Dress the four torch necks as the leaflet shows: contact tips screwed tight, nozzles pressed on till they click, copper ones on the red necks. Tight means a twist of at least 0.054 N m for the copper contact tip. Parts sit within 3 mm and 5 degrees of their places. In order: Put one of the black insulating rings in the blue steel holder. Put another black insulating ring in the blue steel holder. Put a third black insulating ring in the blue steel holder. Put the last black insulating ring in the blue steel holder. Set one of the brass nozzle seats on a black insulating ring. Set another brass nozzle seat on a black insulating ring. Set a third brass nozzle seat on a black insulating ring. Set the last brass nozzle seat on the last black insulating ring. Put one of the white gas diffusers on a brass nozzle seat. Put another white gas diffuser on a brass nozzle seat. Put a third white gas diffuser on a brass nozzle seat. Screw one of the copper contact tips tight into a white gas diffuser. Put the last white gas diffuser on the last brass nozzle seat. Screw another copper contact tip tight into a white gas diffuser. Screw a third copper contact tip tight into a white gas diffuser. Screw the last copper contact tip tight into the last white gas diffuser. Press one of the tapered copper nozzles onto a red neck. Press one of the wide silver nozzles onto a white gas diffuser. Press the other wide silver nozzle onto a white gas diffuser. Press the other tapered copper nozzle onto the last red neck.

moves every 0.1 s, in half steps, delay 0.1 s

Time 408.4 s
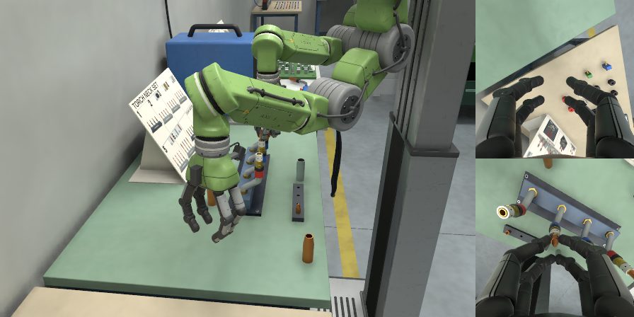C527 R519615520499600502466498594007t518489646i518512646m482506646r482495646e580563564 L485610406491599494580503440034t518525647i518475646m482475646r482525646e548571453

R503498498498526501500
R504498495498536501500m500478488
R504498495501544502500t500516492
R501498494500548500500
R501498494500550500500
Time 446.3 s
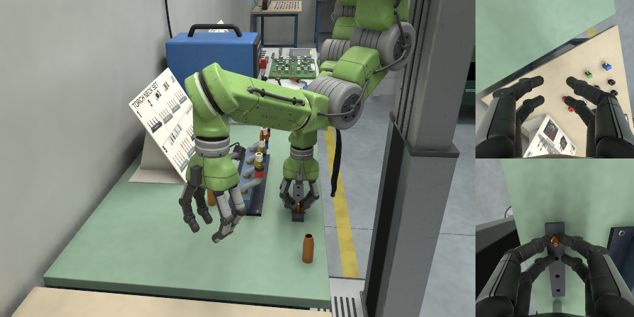C527 R537654486498600500401498516010t519489647i518515646m482518646r482493646e573570551 L485610406491599494580503440034t518525647i518475646m482475646r482525646e549571453

Rt500510496i500486495m500488495r500511494
hold
Rm500493498
Rr500506497
R501498502
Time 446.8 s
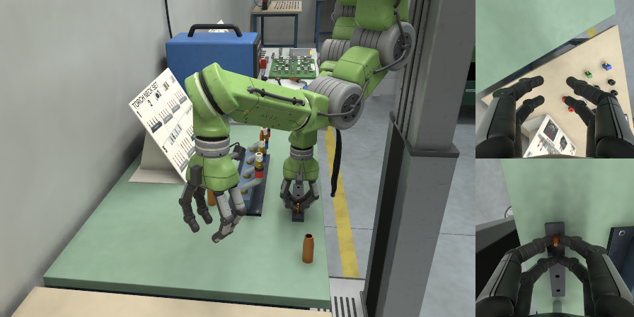C527 R537654486498600500401498516006t519490646i518513646m482511644r482499643e573570551 L485610406491599494580503440034t518525647i518475646m482475646r482525646e549571453

R501490502
R503482500
R502474499
R502468499
R502460499500502500500
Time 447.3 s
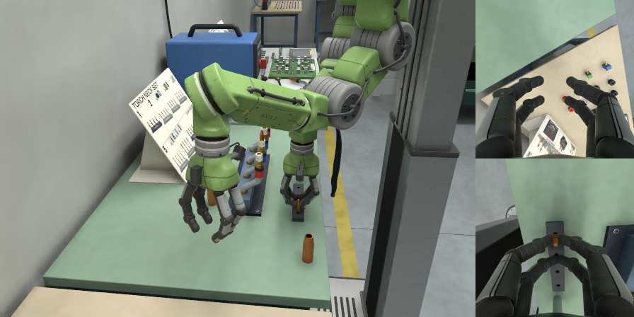C527 R537649486498600500401498516006t519490646i518513646m482511644r482499643e574569552 L485610406491599494580503440034t518525647i518475646m482475646r482525646e549570453

R504456502500504500500
R502450503500506500500
R501444502500508500500
R501440502502512499500
R501438502502514499500
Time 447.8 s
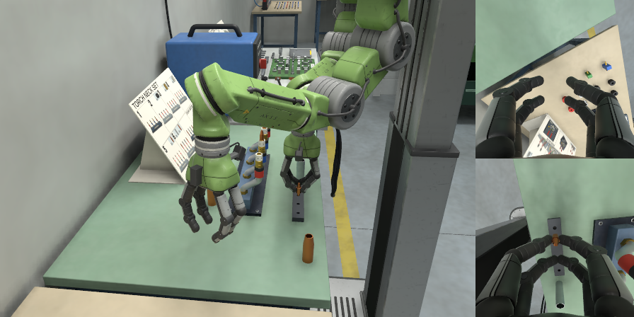C527 R537635486498600499403498523006t519490646i518513646m482511644r482499643e575564554 L485610406491599494580503440034t518525647i518475646m482475646r482525646e549570453

R500438503500514500500
R499438506500516500500
R494440509503518500500
R490442510503516500500
R485444513502516499500
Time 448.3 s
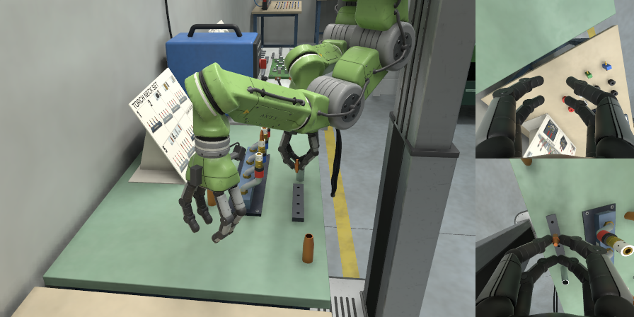C527 R536618488498600500407498537006t519490646i518513646m482511644r482499643e575559555 L485610406491599494580503440034t518525647i518475646m482475646r482525646e549570453

R474446515500516500500
R464458522500516500500
R457470530502514499500
R453482530502512499500
R451492527501508502500
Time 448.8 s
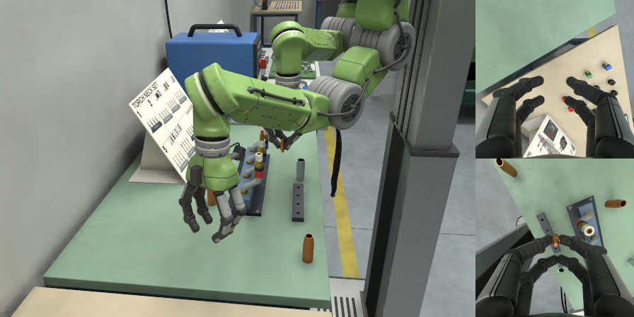C527 R525608494499600500413499549006t519490646i518513646m482511644r482499643e572555554 L485610406491599494580503440034t518525647i518475646m482475646r482525646e548570453

R455498526501506502500
R462500526
R468502524
R475504520
R485506513
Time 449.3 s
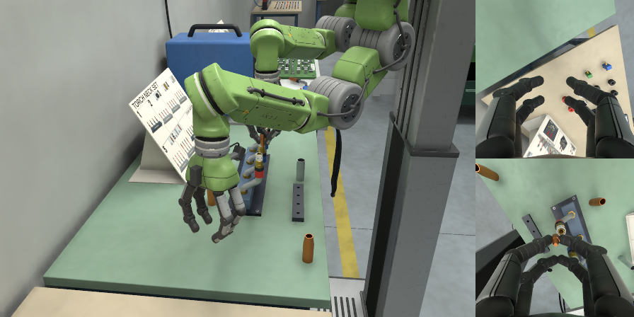C527 R514609499499600501414499552006t519490646i518513646m482511644r482499643e569554553 L485610406491599494580503440034t518525647i518475646m482475646r482525646e549571453

R495510506
R501510504
R503508505
R502506503
hold
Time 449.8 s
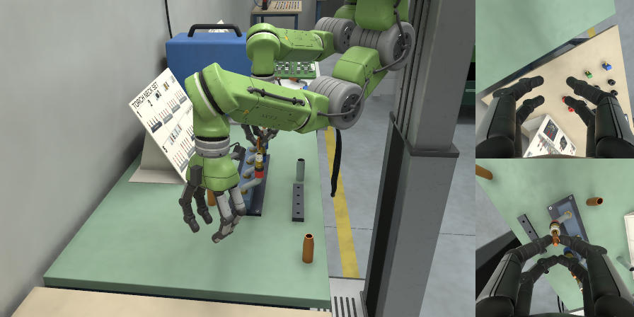C527 R513611501499600501414498552006t519490646i518513646m482511644r482499643e569556554 L485610406491599494580503440034t518525647i518475646m482475646r482525646e549571453

R503500500
R503500500
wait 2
R503500500
R503502500
R503504500e500514500 Le500498500
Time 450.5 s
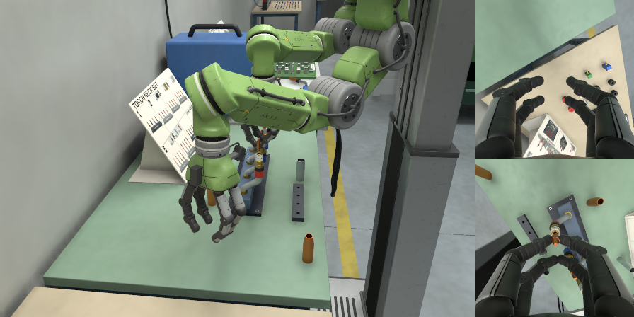C527 R513612500498600501414498552006t519490646i518513646m482511644r482499643e569556554 L485610406491599494580503440034t518525647i518475646m482475646r482525646e549571453

R503504500e500516500
R503502500e500514500 Le500498500
R504502502e500510500 Le500496500
hold
R502502503
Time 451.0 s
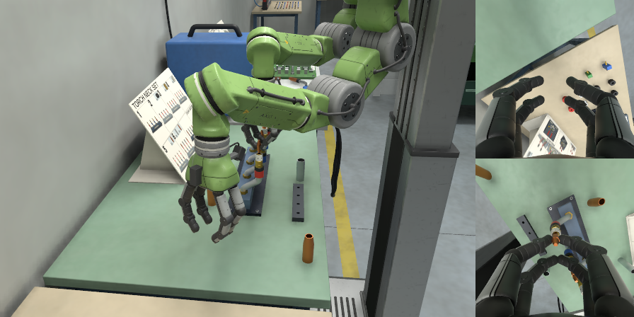C527 R514613500498600501414498552006t519490646i518513646m482511644r482499643e569559553 L485610406491599494580503440034t518525647i518475646m482475646r482525646e549570453

hold
hold
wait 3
R501500502
R501502502
hold
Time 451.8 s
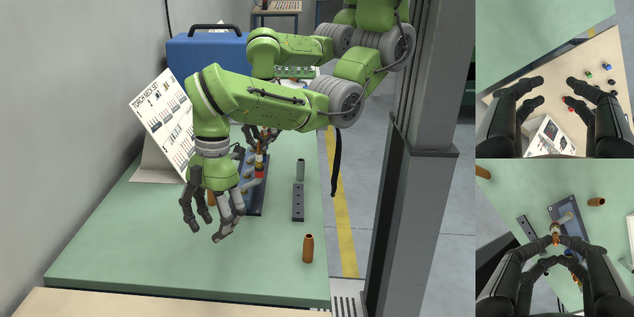C527 R513614500498600501414498552006t519490646i518513646m482511644r482499643e569559553 L485610406491599494580503440034t518525647i518475646m482475646r482525646e549570453

R503502500
hold
R503500500
R503500500
hold
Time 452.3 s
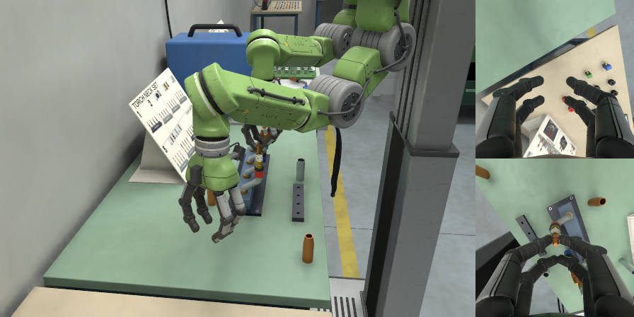C527 R513614500498600501414498552006t518491646i518513646m482511644r482499643e569560553 L485610406491599494580503440034t518525647i518475646m482475646r482525646e549570453

R503500500
R503502500
hold
R503502500
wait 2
R503502500500506500500t500512494i500480490m500487494r500512493
R504502499500514500500t500515493i500476488m500483492r500516491
R506502498500524500500t500516493i500476488r500517491
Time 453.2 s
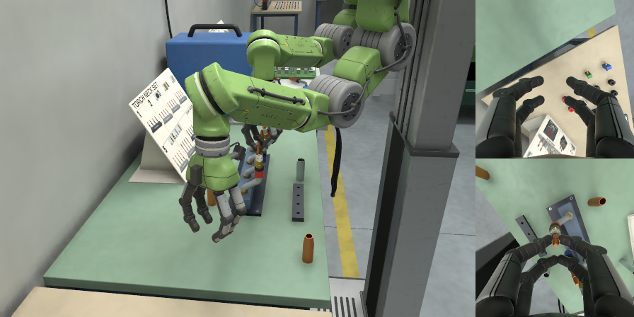C527 R514615500498600500416498554006t518491646i518513646m482510644r482499643e569560553 L485610407491599494580503440034t518525647i518475646m482475646r482525646e549570453

R508502497500532500500i500476488m500483492
R507502495500540500500
R505502494500546500500
R505500494500548500500
R505500494500546500500
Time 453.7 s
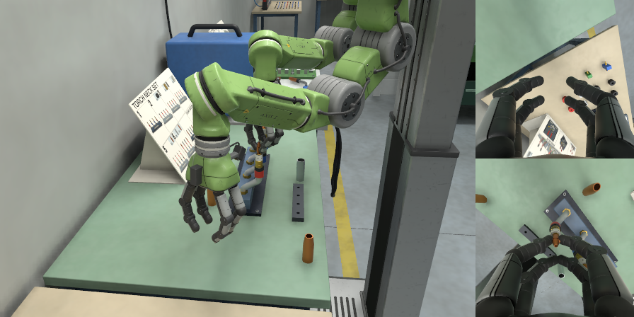C527 R515615499498600501440498580005t518491646i518513646m482510644r482500644e569562553 L485610407491599494580503440034t518525647i518475646m482475646r482525646e549570453

R505500494500546500500
R505500494500546500500
R504500492500548500500
R503500493499546498500
R503500493499546498500
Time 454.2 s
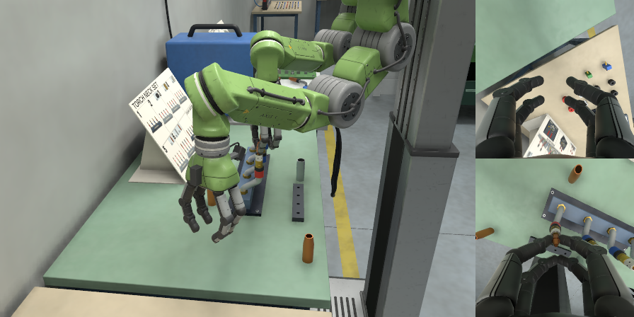C527 R516615497499600502480498598005t518492646i518513646m482510644r482500644e568564552 L485610406491599494580503440034t518525647i518475646m482475646r482525646e549570453

R501500494500546500500
R501500494500546500500
R500500493500546500500
R500500493500546500500
R500500493500546500500
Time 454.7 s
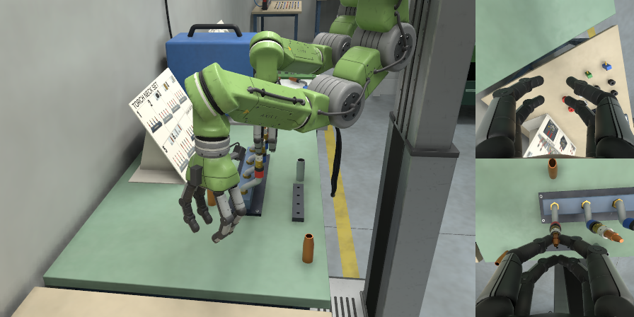C527 R516615495500600502524498597005t518492646i518513646m482510644r482500644e567566550 L485610406491599494580503440034t518525647i518475646m482475646r482525646e549570453

R500500493500546500500
R498502494500546500500
R498502494500546500500
R499502496500546500500
R498500497500544500500
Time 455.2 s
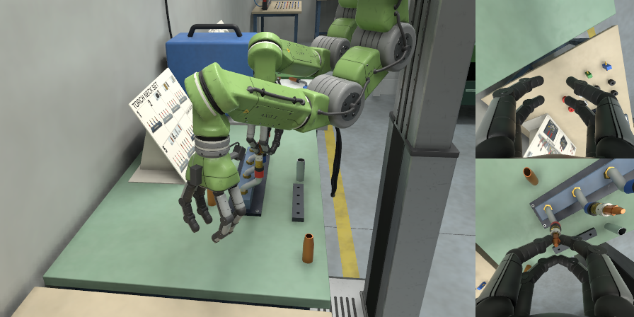C527 R515615493501600502563498577005t518492646i518513646m482510644r482500644e566568548 L485610407491599494580503440034t518525647i518475646m482475646r482525646e549570453

R496500498500546500500
R496502498500546500500
R496502498500546500500
R496502498500546500500
R494500499498546501500
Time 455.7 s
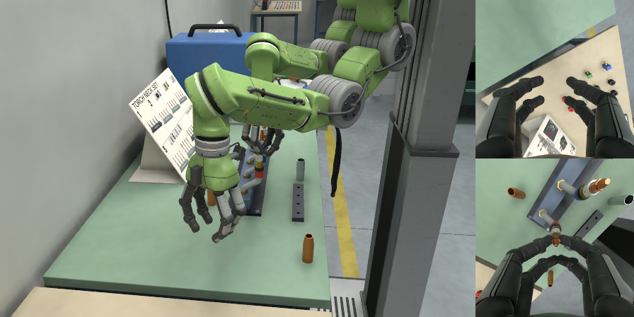C527 R514615492501600502590498543005t518491646i518513646m482510644r482500644e564570546 L485610406491599494580503440034t518525647i518475646m482475646r482525646e549570453

R493500500497546500500
R493502500499546498500
R494500502500546500500
R494500502500546500500
R495502503500546500500
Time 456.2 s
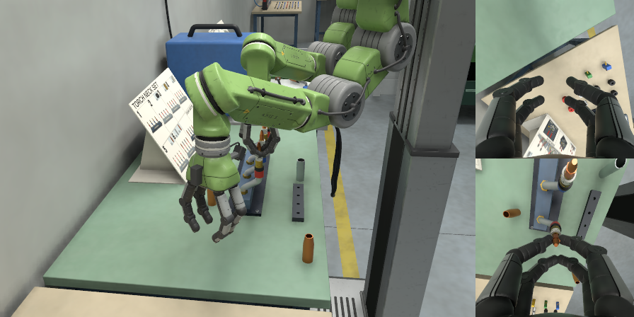C527 R512615491502600501600498501005t518491646i518513646m482510644r482500644e562571545 L485610406491599494580503440034t518525647i518475646m482475646r482525646e549570453

R495502503500546500500
R495502503500546500500
R496500505500546500500
R496500505498546501500
R496502505498546501500
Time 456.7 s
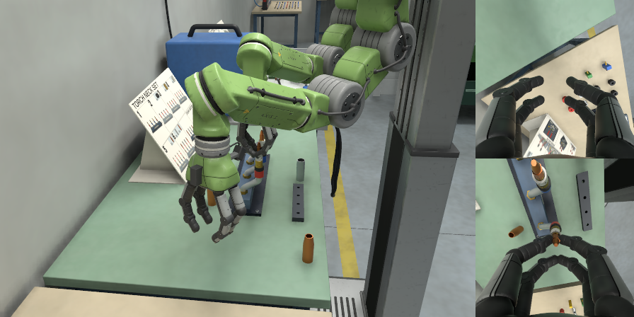C527 R510615491502600500591498458005t518491646i518513646m482510644r482500644e561573545 L485610406491599494580503440034t518525647i518475646m482475646r482525646e549570453

R497502507500546500500
R497502507500546500500
R497502507500546500500
R497500507500546500500
R500500507500546500500
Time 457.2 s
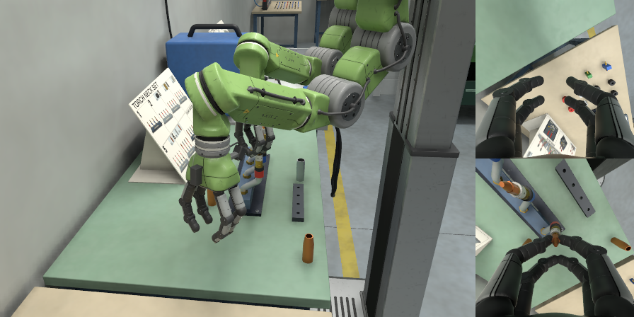C527 R508615492502600499564498423005t518491646i518513646m482510644r482500644e560575545 L485610406491599494580503440034t518525647i518475646m482475646r482525646e549570453

R500500507500546500500
R500502507500546500500t500516492i499476489
R501502509498548501500i499476489
R501502509498546501500i499476489
R501502509500546500500i499477489
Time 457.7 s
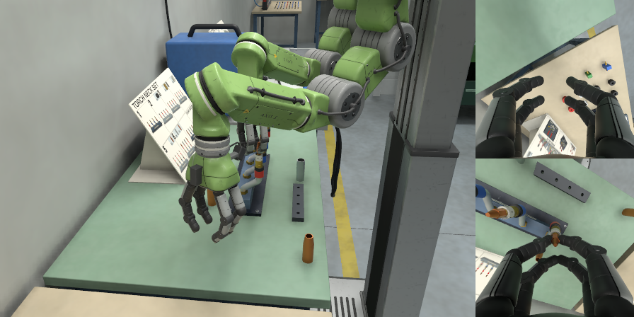C527 R507615494501600498525498403005t518491647i518512646m482510644r482500644e560577546 L485610407491599494580503440034t518525647i518475646m482475646r482525646e549570453

R503502508500546500500i499477488r500516490
R504500509500546500500i499477488
R505500511500548500500i499477489e505498507
R504500509500548500500i499477489e505496507 Le499504498
R505500511501546502500i499477489e506498505
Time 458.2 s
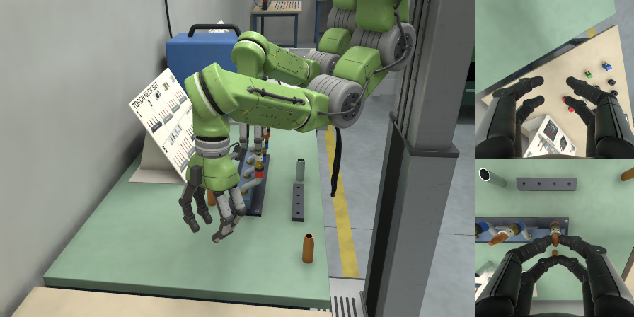C527 R507615496501600498481498402005t518491647i518512646m482510644r482500643e561577547 L485610406491599494580503440034t518525647i518475646m482475646r482525646e549570453

R507502510501546502500i499477489e507500507
R507502510500546500500i498476489
R508500509500546500500i498476489
R508500509500546500500i498476489e506502505
R507500507500546500500i498476488e506498505
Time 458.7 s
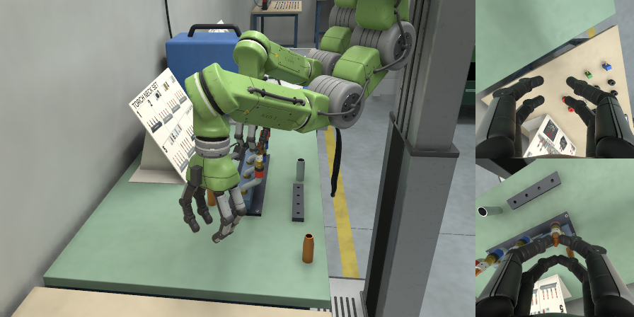C527 R507615498499600498441498419005t518491646i518513646m482510644r482500643e563577548 L485610406491599494580503440034t518525647i518475646m482475646r482525646e549570453

R507500507500546500500i498476488e506496505 Le500500500
R510500508500546500500i498476488e506500505
R509502506500546500500i498476488e505504504
R511502505500546500500i498476488
R511500505500546500500i498476489
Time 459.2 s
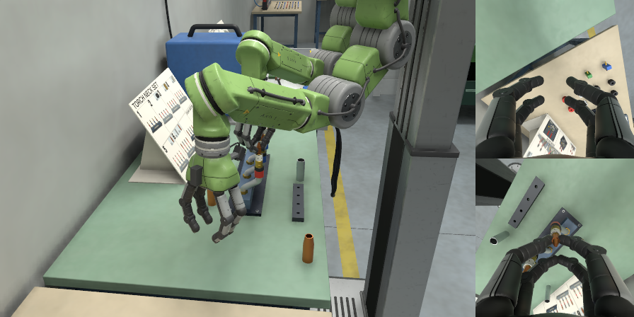C527 R509615500499600499412498452005t518491646i518512646m482510644r482500643e564578550 L485610406491599494580503440034t518525647i518475646m482475646r482525646e549570453

R511502502500546500500i498476489
R511502502501540502500i498476489
R508500501500534500500i498476488
R507502500500526500500t501516492i498476488
R506502501500518500500i498476488
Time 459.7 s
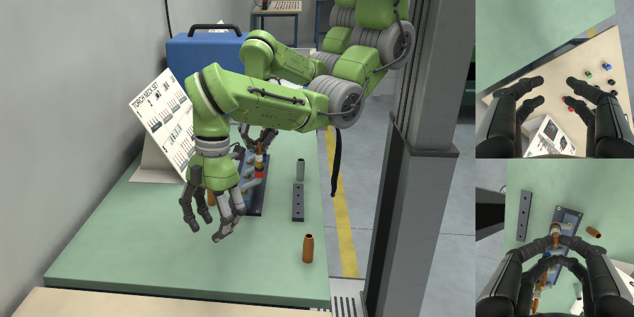C527 R510615501498600499401498488005t518491646i518513646m482510644r482500643e565580550 L485610407491599494580503440034t518525647i518475646m482475646r482525646e549570453

R506500501500510500500i498476489
R503500500i498476489
Ri498476489
Ri498476488
Rt500512494i498482492m500487494r500512493
Rt500504498i499493498m500495498r500504498
Rt500499500i500501500m500501500r500499500
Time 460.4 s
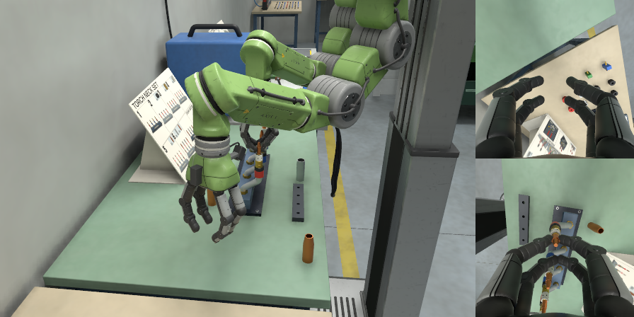C527 R511615501498600499400498495008t519490647i518514646m482512644r482498644e565580550 L485610406491599494580503440034t518525647i518475646m482475646r482525646e549570453

Rt500499500i500501500r500499500
Rt500498500i500502500m500502500r500499500
Rt500498500i500502500m500502500r500498500
Rt500493500i500505500m500506501r500492501
Rt500491500i500508500m500510501r500485502
Ri500506500r500485502
Ri500502500m500505501r500489502
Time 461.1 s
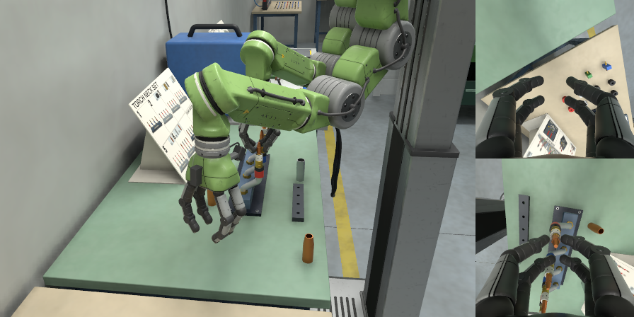C527 R511615500498600499400498495023t519481647i518520647m482519645r482488645e565580550 L485610406491599494580503440034t518525647i518475646m482475646r482525646e549570453

Rm500500501r500494501
Rm500499501
R503500500500498500500r500498500
R501498502500490500500
R500498503500480500500
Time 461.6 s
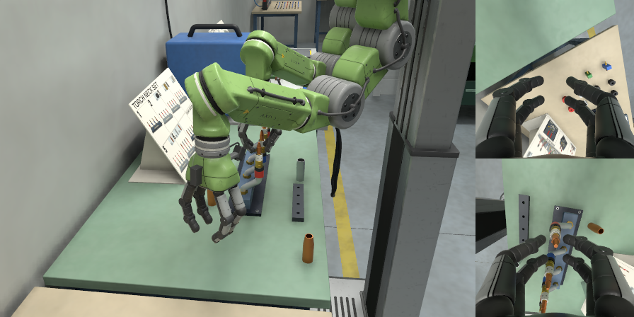C527 R511615500498600499400498493025t519479647i518521646m482521646r482480646e565580550 L485610406491599494580503440034t518525647i518475646m482475646r482525646e549570453

R497498502500466500500
R496498501500452500500
R494498499500442500500
R493500497500436500500
R492500496500432500500
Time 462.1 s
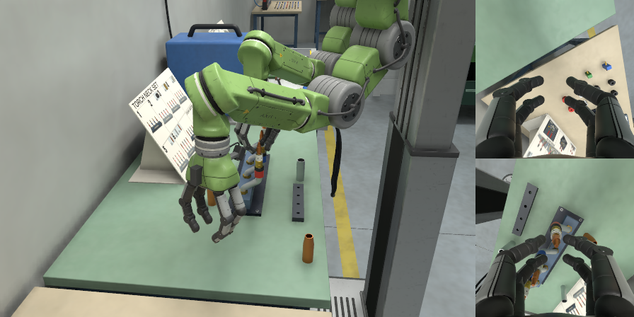C527 R509615500499600499412499453025t519479647i518521646m482521647r482479646e564578549 L485610406491599494580503440034t518525647i518475646m482475646r482525646e549570453

R492498496500432500500
R494498495498432501500
R495498493498432501500
R497498492500432500500
R497498492500432500500
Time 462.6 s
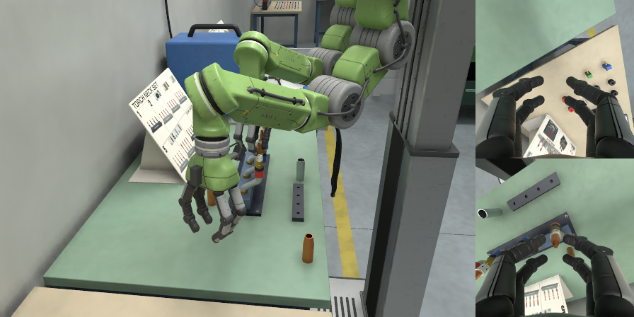C527 R507615497500600498458498409025t519479647i518521646m482521647r482479646e562575548 L485610406491599494580503440034t518525647i518475646m482475646r482525646e549570453

R499498491498432501500
R501498492498432501500
R503500493500432500500
R504500492500432500500
R504500492500432500500
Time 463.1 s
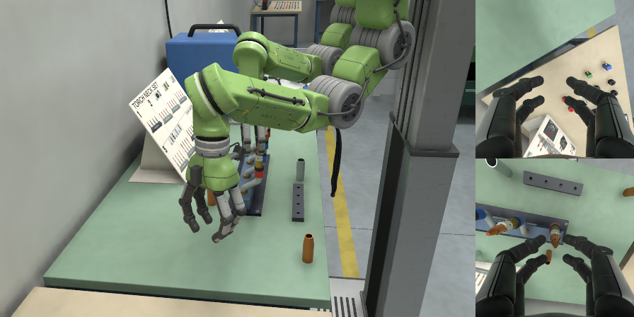C527 R507615494501600499521498402025t519479647i518521646m482521647r482479646e561572547 L485610406491599494580503440034t518525647i518475646m482475646r482525646e549570453

R506500491500432500500
R508498490498432501500
R509498492498432501500
R511498495500432500500
R509496496500434500500
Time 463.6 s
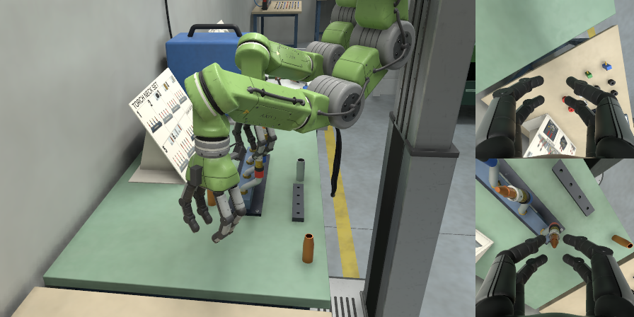C527 R509615492502600499576498435025t519479647i518521646m482521647r482479646e562570546 L485610406491599494580503440034t518525647i518475646m482475646r482525646e549570453

R510496498500434500500
R510496498498432501500
R510498498498432501500
R512500499500432500500
R513502501500432500500
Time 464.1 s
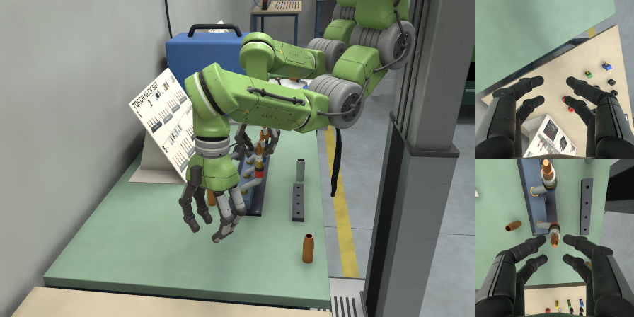C527 R512615491502600500600498493025t519479647i518521646m482521647r482479646e563568546 L485610406491599494580503440034t518525647i518475646m482475646r482525646e549570453

R514502502500432500500
R513500505500432500500
R513498508500432500500
R512498506498432501500
R512500506498432501500
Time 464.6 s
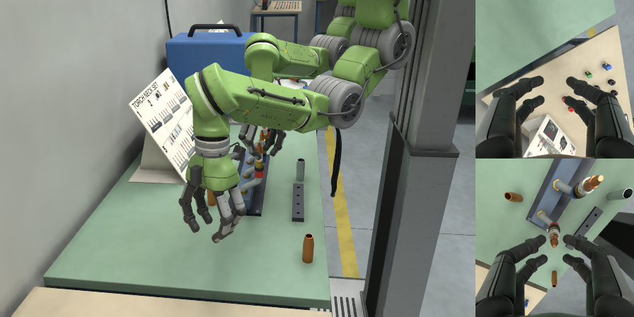C527 R515615493501600501583498555025t519479647i518521646m482521647r482479646e566566549 L485610406491599494580503440034t518525647i518475646m482475646r482525646e549570453

R510500508500432500500
R508500509500432500500
R508498511500432500500
R508498511500432500500
R506498513500432500500
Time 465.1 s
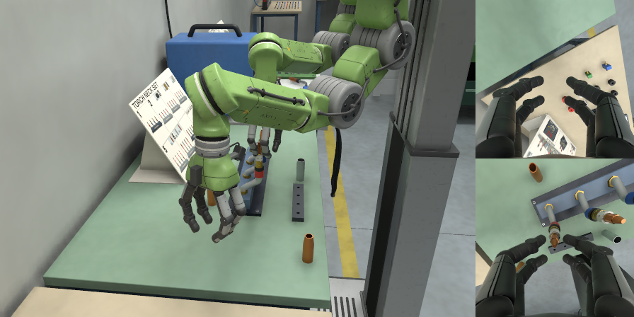C527 R516615495500600502533498594025t519479647i518521646m482521647r482479646e568564551 L485610406491599494580503440034t518525647i518475646m482475646r482525646e549570453

R505498511500432500500
R502500510500432500500
R501500512500434500500
R500500510498440501500
R500498510500448500500
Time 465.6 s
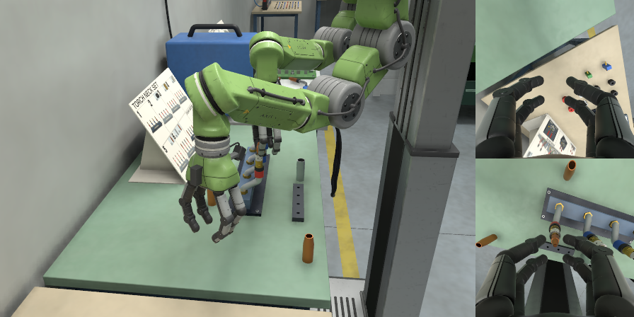C527 R516615498499600502471498596025t519479647i518521646m482521647r482479646e569561553 L485610406491599494580503440034t518525647i518475646m482475646r482525646e549570453

R500498510500460500500
R499498506500472500500
R502500503500486500500
hold
hold
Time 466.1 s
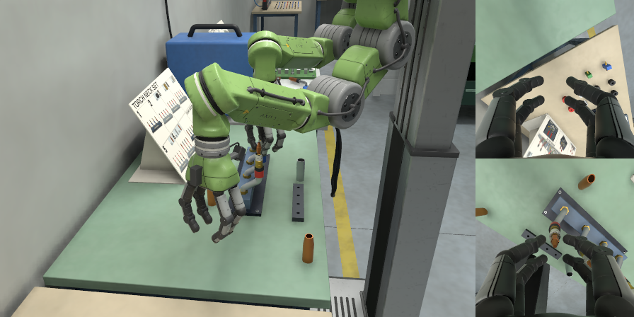C527 R515615499499600501446499584025t519479647i518521646m482521647r482479646e569560553 L485610406491599494580503440034t518525647i518475646m482475646r482525646e549570453

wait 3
Rt500503500i500497500m500497500r500502500
Rt500505500i500495500m500495500r500505500
Rt500505500
Rt500505500i500495500m500495500r500505500
Rt500505500i500495500m500495500r500505500
Rt500505500i500495500m500495500r500505500
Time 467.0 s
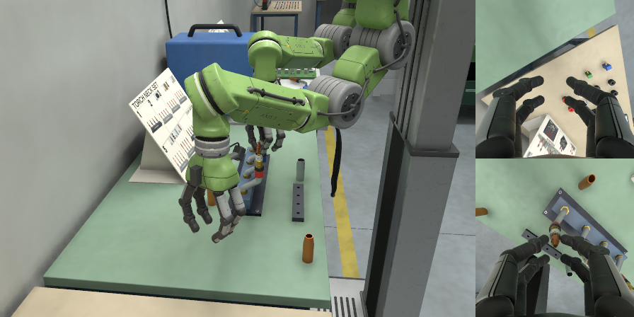C527 R515615499499600501446499584014t519485647i518516647m482515647r482484646e569560553 L485610406491599494580503440034t518525647i518475646m482475646r482525646e549570453

Rt500505500i500495500m500495500r500505500
Rt500505500i500500499m500495500r500505500
Rt500500499m500495500r500505500
R503500500t500500499i500500499m500495500r500505500
Rm500495500r500505500
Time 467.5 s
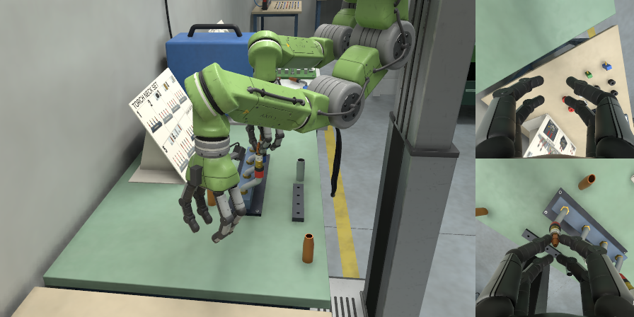C527 R515615499499600501446499584010t519489647i518515646m482508647r482492647e569560553 L485610406491599494580503440034t518525647i518475646m482475646r482525646e549570453

Rt500506498i500494498m500495497r500505497
Rt500512496i500485494m500487493r500513493
R503498500500506500500t500518492i500477489m500479487r500521487
R503498498501516502500i500476488m500478487r500521487
R503498498500526503500t500517492r500521488
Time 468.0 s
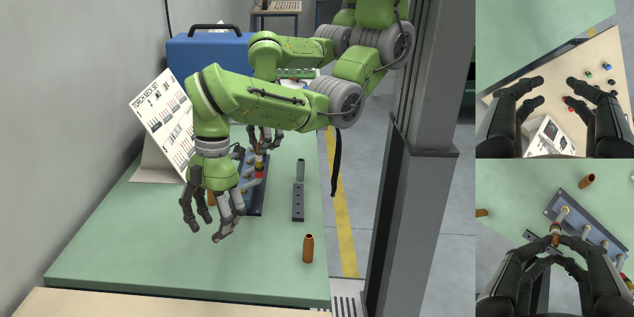C527 R515615498499600502451498587005t519492646i518513646m482505645r482495645e569560553 L485610406491599494580503440034t518525647i518475646m482475646r482525646e549570453

R503498498498534501500m500479488
R502498496500544500500
R502496496500550500500
R502496496500550500500
R504496495500550500500
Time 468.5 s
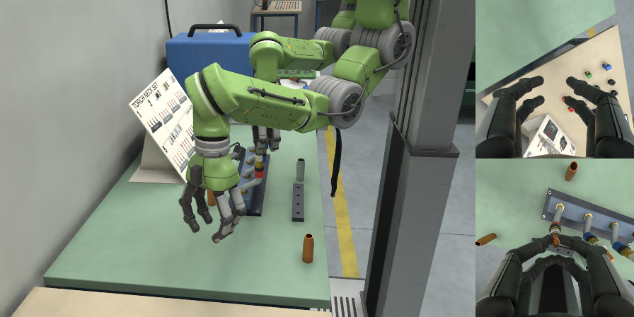C527 R516615497500600502489498599005t519491647i518513646m482505645r482495645e568562552 L485610406491599494580503440034t518525647i518475646m482475646r482525646e549570453

R502496496500550500500
R502498496500552500500
R502498496501552502500
R500498497501550502500
R500498497498550501500
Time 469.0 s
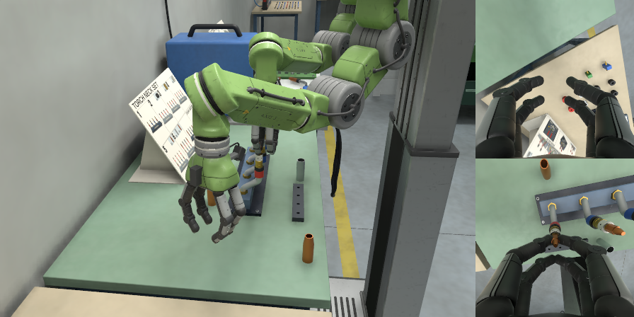C527 R516615495500600502536498593005t519491647i518512646m482505645r482495645e567564550 L485610406491599494580503440034t518525647i518475646m482475646r482525646e549570453

R499498498500552500500
R499498498500552500500
R499500498500550500500
R497500500500550500500
R497500500500552500500
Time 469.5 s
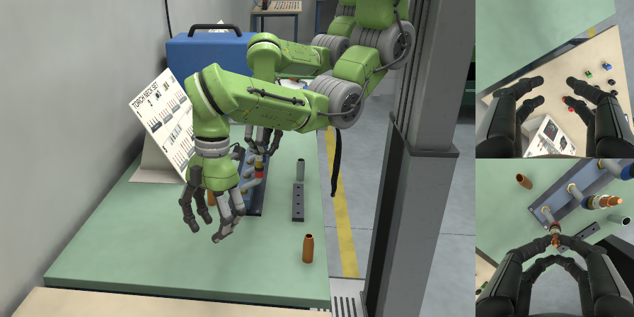C527 R515615493501600501575498566005t519491647i518512646m482505645r482495645e566567549 L485610406491599494580503440034t518525647i518475646m482475646r482525646e549570453

R497500500500552500500
R496500501502550499500
R497500500502550499500
R497500500500552500500
R496498501500552500500t500518490i500478489
